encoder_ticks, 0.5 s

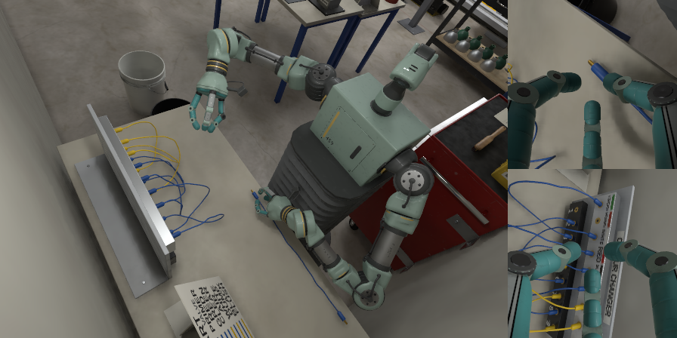R joints 68 67 -36 123 118 -81 80, 483 -227 360, 54 61 -58, 82 -23 52, 26, tips 0 -21 147, 19 11 146, -18 10 147. L joints 37 33 -65 128 81 -69 64, 314 -53 51, -3 -78 -63, -85 35 -39, 26, tips 0 21 147, 18 -10 146, -18 -11 147. Torso joints 361. Base. Camera 787 238 1018, -44 -35 -83, -81 55 20
2816,2807,1639,3452,3394,1129,2959,26,0,-21,147,19,11,146,-18,10,147,2464,2421,1311,3509,2965,1267,2774,26,0,21,147,18,-10,146,-18,-11,147,361,0,0,2048

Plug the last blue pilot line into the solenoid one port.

2817,2806,1639,3452,3394,1129,2960,27,0,-22,147,19,11,147,-18,11,147,2425,2362,1292,3443,2904,1282,2746,27,0,22,147,18,-11,146,-19,-11,147,361,0,0,2048
